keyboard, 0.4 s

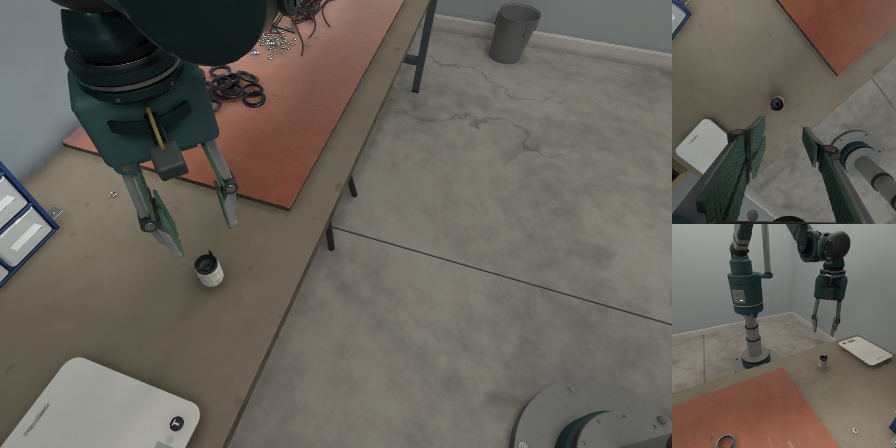R -172 404 315, 2 100 -1, 90 -1 44, 63. Camera 592, 1 79 61, 100 -1 0

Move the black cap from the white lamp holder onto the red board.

> a23 f53 w18 x7
